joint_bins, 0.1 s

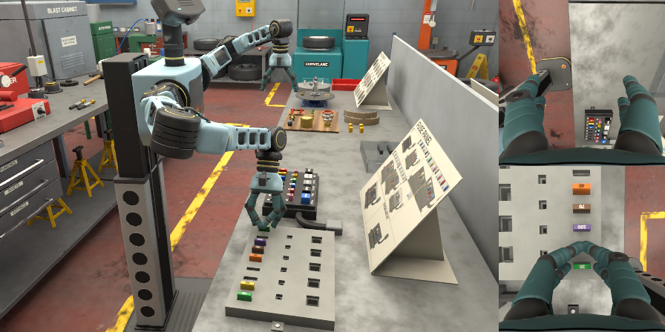R joints 108 73 -124 129 -108 96 62, 353 -361 920, -5 -42 -91, -99 11 1, 0, tips 19 -3 130, 19 6 132, -19 25 131, -19 -25 131. L joints 124 74 -97 116 -70 108 39, 381 309 1129, 0 0 -100, 99 -11 0, 112, tips 19 66 131, 19 -66 131, -19 -66 131, -19 66 131. Torso joints 705. Base. Camera 396 -1248 1473, -8 91 -40, 100 8 -1

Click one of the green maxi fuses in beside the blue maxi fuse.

127 127 128 127 128 127 128 0 128 128 128 128 128 128 128 128 128 128 128 128 128 128 128 128 128 128 128 255 128 128 128 128 128 128 128 128 128 128 128 128 128 128 128 128
